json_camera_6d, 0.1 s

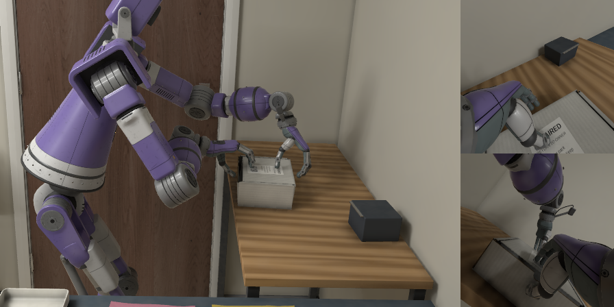R 36 46 1882, 53 77 35, 84 -54 -7, 50, tips 15 15 124, 21 80 125, 4 79 125, -13 80 122. L 189 51 1876, -38 92 0, -92 -38 3, 60, tips 15 -9 124, 21 -84 125, 4 -84 125, -13 -85 122. Base. Camera 748, 6 -94 -33
{"right": {"position": [0.036, 0.046, 1.882], "rotation": [-0.133, -0.330, 0.935, 0.839, -0.540, -0.071], "gripper": 0.050, "thumb": [0.015, 0.015, 0.124], "index": [0.021, 0.080, 0.125], "middle": [0.004, 0.079, 0.125], "ring": [-0.013, 0.080, 0.122]}, "left": {"position": [0.189, 0.051, 1.876], "rotation": [-0.032, -0.012, -0.999, -0.924, -0.381, 0.035], "gripper": 0.060, "thumb": [0.015, -0.009, 0.124], "index": [0.021, -0.084, 0.125], "middle": [0.004, -0.084, 0.125], "ring": [-0.013, -0.085, 0.122]}, "base": [0.000, 0.000, 0.000]}

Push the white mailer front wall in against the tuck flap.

{"right": {"position": [0.042, 0.047, 1.882], "rotation": [-0.134, -0.331, 0.934, 0.839, -0.540, -0.071], "gripper": 0.050, "thumb": [0.015, 0.014, 0.124], "index": [0.021, 0.080, 0.125], "middle": [0.004, 0.080, 0.125], "ring": [-0.013, 0.080, 0.122]}, "left": {"position": [0.189, 0.051, 1.876], "rotation": [-0.032, -0.012, -0.999, -0.924, -0.381, 0.034], "gripper": 0.060, "thumb": [0.015, -0.009, 0.124], "index": [0.021, -0.084, 0.125], "middle": [0.004, -0.085, 0.125], "ring": [-0.013, -0.085, 0.122]}, "base": [0.000, 0.000, 0.000]}
